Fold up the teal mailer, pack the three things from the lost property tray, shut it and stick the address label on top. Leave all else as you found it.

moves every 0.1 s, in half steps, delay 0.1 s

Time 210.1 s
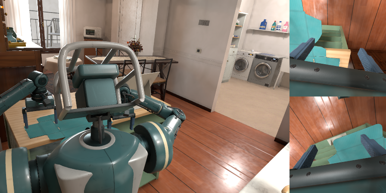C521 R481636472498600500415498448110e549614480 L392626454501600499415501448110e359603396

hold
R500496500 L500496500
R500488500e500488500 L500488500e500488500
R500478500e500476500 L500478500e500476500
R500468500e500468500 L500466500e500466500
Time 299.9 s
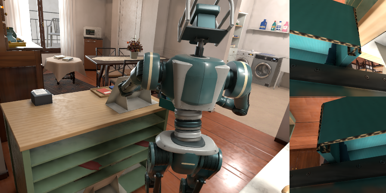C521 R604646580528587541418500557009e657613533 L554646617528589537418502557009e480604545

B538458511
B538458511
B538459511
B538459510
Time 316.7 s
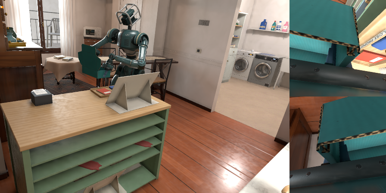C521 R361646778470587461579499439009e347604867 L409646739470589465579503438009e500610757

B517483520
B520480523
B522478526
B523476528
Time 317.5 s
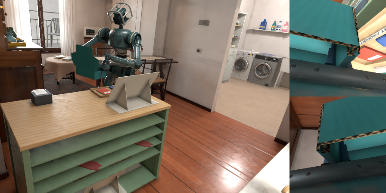C521 R349646759477587457587499451009e323604847 L403646728475589461587503451009e490610760

B533468538
B534467540
B535465541
B536464542
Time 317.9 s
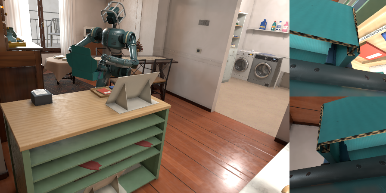C521 R342647744482587455592499462009e307604829 L399646719480589458592503461009e482610761

B537463544
B539462545
B540462546
B540461547
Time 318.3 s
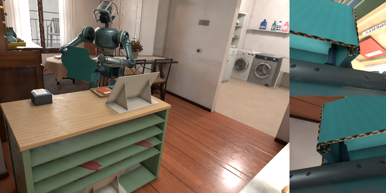C521 R336646726488587452597499474009e290604806 L396646709485589456596503473009e473610761

B540461547
B541460547
B541460548
B541460548
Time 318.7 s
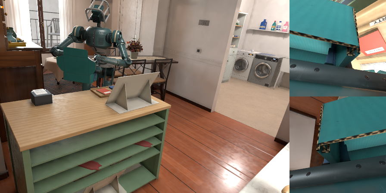C521 R333646706494587451599499487009e276604779 L394646697492589454599502487009e463610759

B541460548
B541460547
B541460547
B540461546
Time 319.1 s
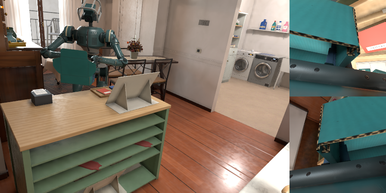C521 R332646686501587451600499501009e266604750 L394646685498589454600502501009e454610756

B539462546
B538463545
B537463544
B536464542
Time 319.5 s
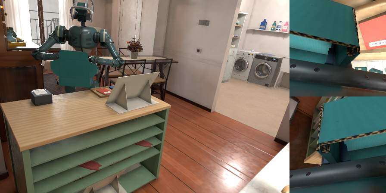C521 R334646666508587452599499515009e260604721 L395646674504589454599502514009e445610753

B535465541
B534467539
B532468538
B530470536
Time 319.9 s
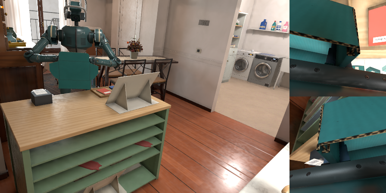C521 R337647649513587453596499526009e258604694 L398646664510589455597502526009e438610748

B529471534
B527473531
B525475529
B523477527
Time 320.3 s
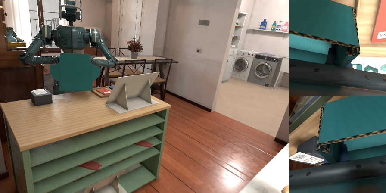C521 R342647636518587454593499535009e258604672 L400646656514589456594502535009e432610744

B521479525
B519481523
B516483520
B514485517
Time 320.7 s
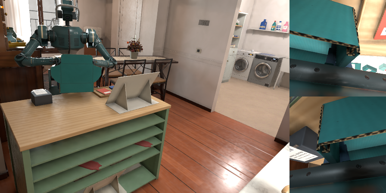C521 R346647626521587456591499542009e260604656 L403646651517589457591502541009e428610740

B512488514
B510490511
B507492509
B505495506
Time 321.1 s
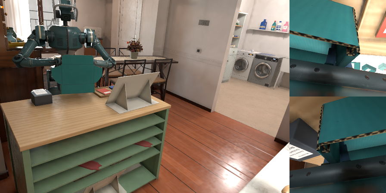C521 R349647621523587457589499546009e262604646 L405646648519589458589502545009e426610738

hold
hold
hold
hold
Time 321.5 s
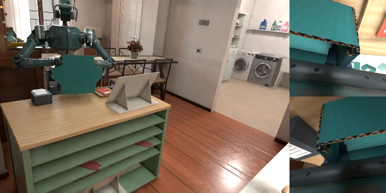C521 R349647620523587457589499546009e263604644 L405646648519589458589503546009e426610737

hold
R500502500 L500502500
R502512501 L502510501
R504524501 L502522499
R504538501500500500500 L503536497
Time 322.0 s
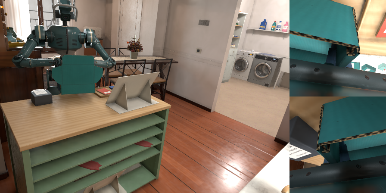C521 R350647620523587457589499546009e263604644 L405647648519589458589502546009e426610738

R506546502 L503546497
R508550502 L505550497500500500500
R508546500 L505548497
R506538502 L502540499
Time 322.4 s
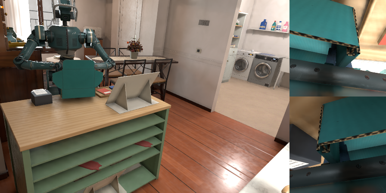C521 R351656620523587457589499546009e264607646 L406655647519589458589502545009e424612739

R504526501 L502528501
R501518502 L502518501
R502510501500500500515 L502512501500500500515
R502504501 L502506501
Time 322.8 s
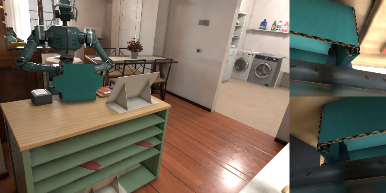C521 R351663620523587457589499546009e264609648 L407662647519589458589502545009e423614740

R502494499 L502496501
R507456492496496499500 L502458501497496497500
R513418483495494496504e499468475 L504418499495492494504
R508398486493494496500e496462472 L504400499493494494500
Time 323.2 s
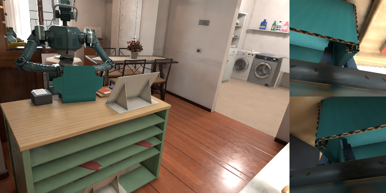C521 R352660620524587457588499547024e265609647 L407659647520588458589502546024e423613740

R497404491491498495500e490466478 L510406503493496496516
R477430487491500495500 L533436522498492499500
R461456478493500496500 L562466546505486504524
R456478474494500498500 L574486560510482507500e540474549
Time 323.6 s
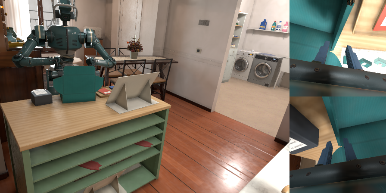C521 R351641617528583452587499549028e262602643 L410640649524586455587502550044e427609739

R463490478495500496500 L571488563510482507526
R477496487 L551490574510480507500
L526498587510480507523
L498506591508482507500
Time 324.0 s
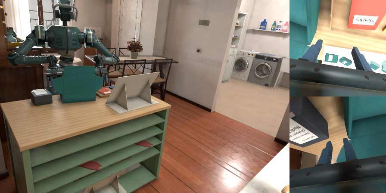C521 R344638612530581450587499549028e253599643 L424638662525590465579502561078e434604750

L480508588508484507516
L464510585509486505500
L459512582507486504509
L460514570505488504500
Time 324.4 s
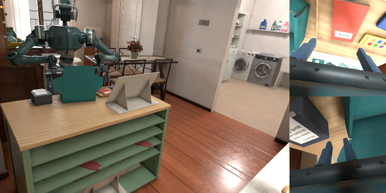C521 R343638612530581450587499549028e253599643 L421639681524593473571502570103e436602763

L469510555505492504500
L482506532
hold
hold
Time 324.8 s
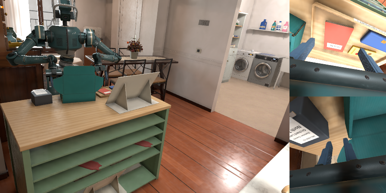C521 R343638612530581450587499549028e253599643 L414641693524594477567501574110e436602769

hold
L498500499
hold
R498498501
hold
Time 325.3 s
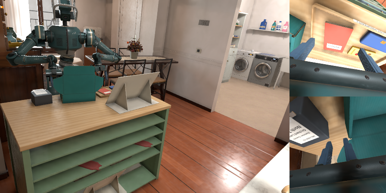C521 R343638612530581450587499549028e253599643 L414641693524594478567501574110e436603769

hold
hold
L514514488
L529528473e502498492
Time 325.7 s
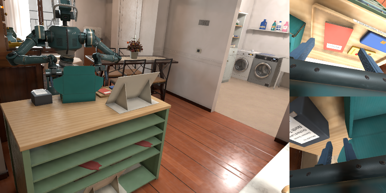C521 R343637613530581450587499549028e253599643 L414641693524594478567501574110e436603769

L545540461
L552548457
L549560462
L538566470
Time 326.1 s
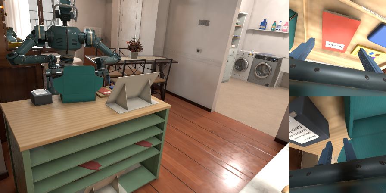C521 R343637613530581450587499549028e253599643 L424650685524595478567501574110e436603767

L520558483
L506544493
L499530498
L498520499500500500474
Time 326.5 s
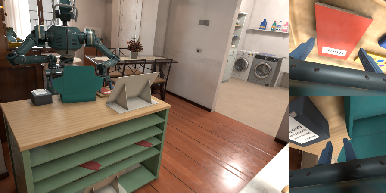C521 R343637613530581450587499549028e253599643 L427661682524595478567501574110e433606766

hold
hold
hold
hold
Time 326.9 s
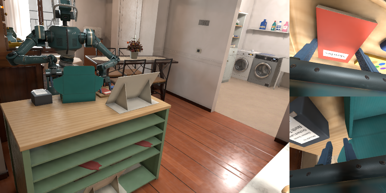C521 R343637613530581450587499549028e253599643 L427663682524595478567501574094e433607765

hold
L498498499
L498482499
L499458498
L502406492498504499500
L503368484498516499500
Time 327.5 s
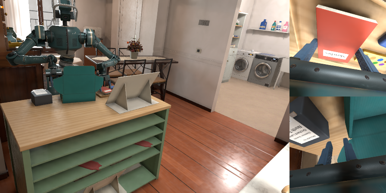C521 R343637613530581450587499549028e253599643 L427657681523595478567501574094e433606765

L504392466500542500500
L505444449502566501500
L505482441502576501500
L501494442500578500500
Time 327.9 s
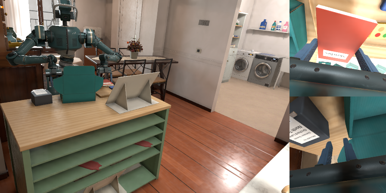C521 R343637613530581450587499549028e253599643 L428639673514595471588501547094e438600761

L489498440498578499500
L472500439498580499500
L449500439498580499500
L427500438500580500500
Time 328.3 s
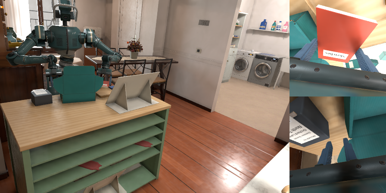C521 R343637613530581450587499549028e253599643 L424639660496595468600501492094e439598753

L400500437500578500500
L378502434500578500500e465504402
L364502430498578499500
L366500431498576499500
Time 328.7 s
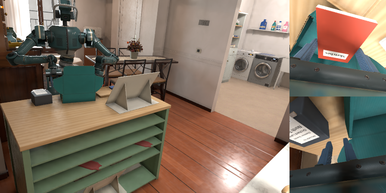C521 R343637613530581450587499549028e253599643 L402639646479595475579501439094e433599736

L382502442500566500500
L409502456500552500500
L449502476498530499500
L481500492
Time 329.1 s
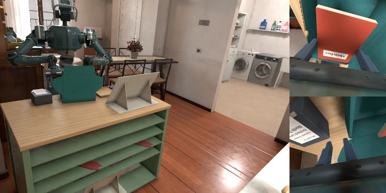C521 R343637613530581450587499549028e253599643 L379640634471595487545502411094e421598715

hold
hold
L501536502
L502572507
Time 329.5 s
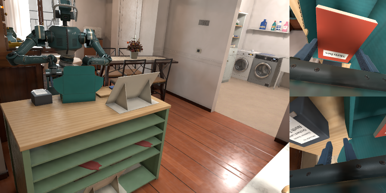C521 R343637613530581450587499549028e253599643 L378640634470595486544500410094e419598713

L502590507
L501582502
L499566502
L500546500
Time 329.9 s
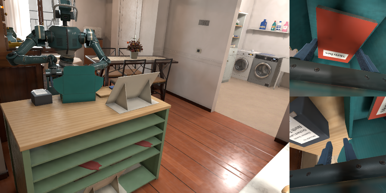C521 R343637613530581450587499549028e253599643 L378658635470595486544501410094e416604716

L501526498
L500516500500500500514
L500506500500500500510
hold
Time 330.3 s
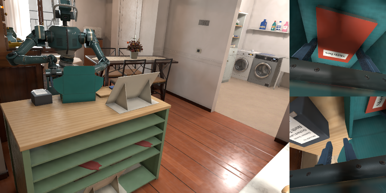C521 R343637613530581450587499549028e253599643 L378664635470595486544501410103e414606716

hold
L501494498
L501456498
L504414499
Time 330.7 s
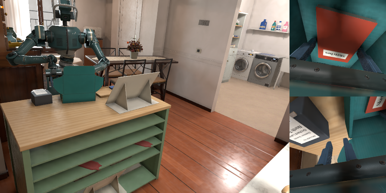C521 R343637613530581450587499549028e253599643 L378663634470595486544501410104e414606716

L533386516498496499500e550458513
L568386537498492499491
L613418563496490499500
L642462582496488499489
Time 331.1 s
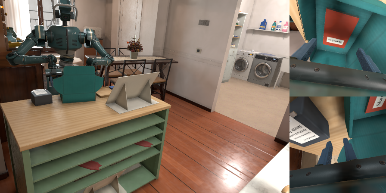C521 R343637613530581450587499549028e253599643 L388640639472594483548499412097e424599720

L659488591496486499500
L657498595496484499495
L650502605494486498500
L642506618494486498496
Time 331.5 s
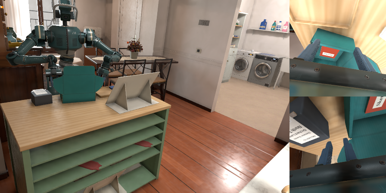C521 R343637613530581450587499549028e253599643 L420637658475594477557495418085e439595744

L631508627496488499500
L621512634496488499494
L615512639496488499500
L612512636497490497500
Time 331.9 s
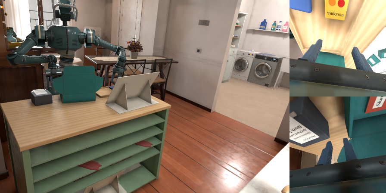C521 R343637613530581450587499549028e253599643 L447639686478593471564491423075e444584773

L599510615499492498500
L580512589498492499500
L548508550
L518504518
